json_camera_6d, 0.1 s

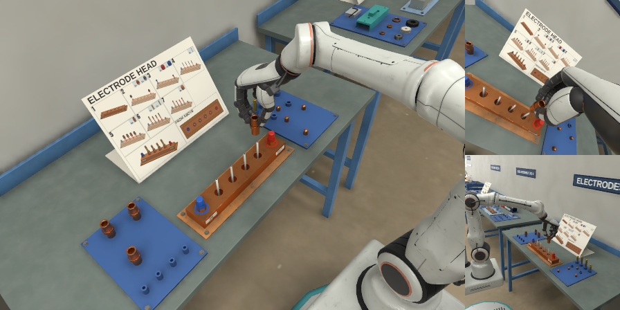R 64 -102 951, 5 68 73, -75 -46 48, 15, tips 22 48 176, 34 85 178, 9 85 178, -14 60 80, -31 59 72. Base. Camera 826, -7 -68 -73
{"arm": {"position": [0.064, -0.102, 0.951], "rotation": [-0.658, 0.576, -0.485, -0.751, -0.457, 0.477], "gripper": 0.015, "thumb": [0.022, 0.048, 0.176], "index": [0.034, 0.085, 0.178], "middle": [0.009, 0.085, 0.178], "ring": [-0.014, 0.060, 0.080], "little": [-0.031, 0.059, 0.072]}, "base": [0.000, 0.000, 0.000]}

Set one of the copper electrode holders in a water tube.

{"arm": {"position": [0.069, -0.101, 0.960], "rotation": [-0.659, 0.582, -0.476, -0.750, -0.456, 0.480], "gripper": 0.000, "thumb": [0.022, 0.062, 0.172], "index": [0.033, 0.080, 0.176], "middle": [0.009, 0.078, 0.175], "ring": [-0.014, 0.060, 0.079], "little": [-0.030, 0.059, 0.072]}, "base": [0.000, 0.000, 0.000]}
